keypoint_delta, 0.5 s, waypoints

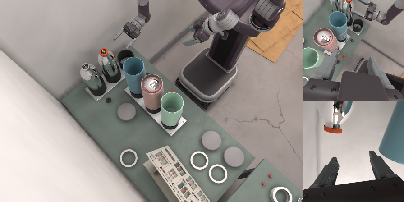R -219 1213 804, -57 -1 -82, 75 38 -53, 72. L 133 960 664, -54 81 23, 38 -1 92, 72. Base. Camera 1574, -4 94 35, 100 4 0

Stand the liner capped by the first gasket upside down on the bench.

R484542455451538615400468551 L517491494494497502493495502 B500500500
